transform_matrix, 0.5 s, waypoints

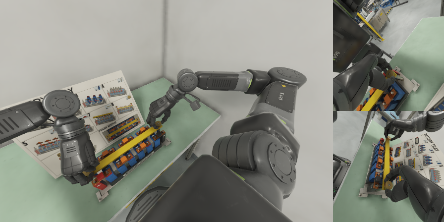R 308 -241 120, 0 1 -100, 35 94 1, 19, tips 9 34 122, 26 64 125, 7 72 125, -10 42 56, -22 42 51. L 319 55 122, -1 0 -100, 92 -39 -1, 19, tips 21 -33 123, 24 -69 126, 4 -66 124, -10 -42 56, -22 -42 51. Base. Head -42 45. Camera 82 -55 530, 48 -47 -74, -67 -74 4
right matrix: -0.937 0.348 0.001 0.308 0.348 0.937 0.008 -0.241 0.002 0.008 -1.000 0.120; gripper: 0.019; thumb: 0.009 0.034 0.122; index: 0.026 0.064 0.125; middle: 0.007 0.072 0.125; ring: -0.010 0.042 0.056; little: -0.022 0.042 0.051
left matrix: 0.390 0.921 -0.007 0.319 0.921 -0.390 -0.001 0.055 -0.004 -0.006 -1.000 0.122; gripper: 0.019; thumb: 0.021 -0.033 0.123; index: 0.024 -0.069 0.126; middle: 0.004 -0.066 0.124; ring: -0.010 -0.042 0.056; little: -0.022 -0.042 0.051
base: 0.000 0.000 0.000
head: -0.732 0.787

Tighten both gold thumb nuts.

right matrix: -0.888 0.460 0.000 0.309 0.460 0.888 0.001 -0.243 0.000 0.001 -1.000 0.121; gripper: 0.000; thumb: 0.020 0.061 0.111; index: 0.021 0.047 0.118; middle: 0.006 0.049 0.116; ring: -0.011 0.043 0.056
left matrix: 0.494 0.869 -0.001 0.322 0.869 -0.494 -0.003 0.055 -0.004 0.000 -1.000 0.122; gripper: 0.004; thumb: 0.011 -0.062 0.109; index: 0.021 -0.044 0.117; middle: 0.005 -0.049 0.117; ring: -0.010 -0.043 0.055; little: -0.021 -0.041 0.051
head: -0.729 0.787
